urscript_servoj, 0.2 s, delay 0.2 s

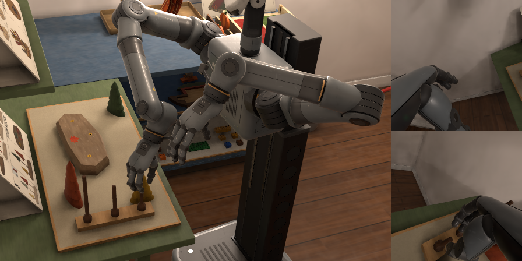R joints 113 34 -103 106 -110 48 -98, 454 111 134, -1 1 -100, 89 45 0, 30, tips 17 23 123, 26 70 124, 6 70 124, -13 40 67. L joints 67 130 -29 140 109 -75 58, 416 315 417, 0 0 -100, -96 -27 0, 96, tips 17 13 122, 29 -106 123, 6 -107 125, -18 -107 121. Torso joints 627. Camera 964 1304 1297, -40 -70 -59, -89 46 5
servoj([1.9715, 0.6020, -1.7961, 1.8435, -1.9254, 0.8323, -1.7115]) # right
rq_move(175) # right
set_thumb([0.017, 0.023, 0.123]) # right
set_index([0.026, 0.070, 0.124]) # right
set_middle([0.006, 0.070, 0.124]) # right
set_ring([-0.013, 0.040, 0.067]) # right
servoj([1.1647, 2.2665, -0.5136, 2.4382, 1.9048, -1.3122, 1.0179]) # left
rq_move(0) # left
set_thumb([0.017, 0.013, 0.122]) # left
set_index([0.029, -0.106, 0.123]) # left
set_middle([0.006, -0.107, 0.125]) # left
set_ring([-0.018, -0.107, 0.121]) # left
set_torso([0.627])

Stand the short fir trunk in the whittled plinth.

servoj([1.9203, 0.5770, -1.8238, 1.8233, -2.0016, 0.8038, -1.6699]) # right
rq_move(206) # right
set_thumb([0.017, 0.029, 0.123]) # right
set_index([0.025, 0.063, 0.124]) # right
set_middle([0.006, 0.063, 0.124]) # right
set_ring([-0.013, 0.040, 0.066]) # right
servoj([1.1658, 2.2687, -0.5156, 2.4384, 1.9058, -1.3104, 1.0161]) # left
